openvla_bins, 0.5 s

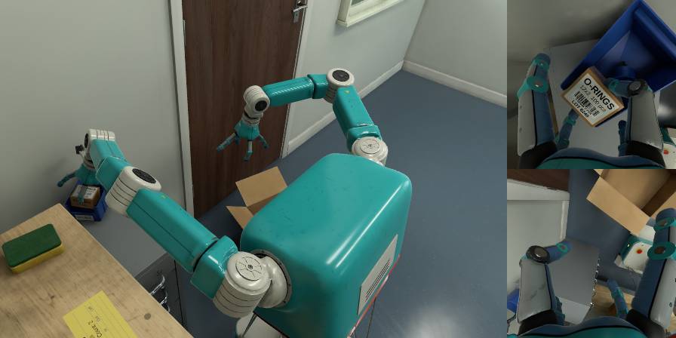R -43 -69 1280, -25 72 65, 34 69 -64, 77, tips 0 -45 123, 96 0 108, 0 45 123, -89 0 114. L -526 75 1113, -45 70 55, 2 -61 79, 53, tips 0 33 123, 76 0 122, 0 -33 123, -76 0 122. Camera 1545, 7 -74 -66

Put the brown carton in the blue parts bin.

128 128 128 128 128 128 158 128 128 128 128 128 128 128 128 128 128 128 128 127 137 134 130 129 126 78 128 128 128 128 128 128 128 128 128 128 128 128
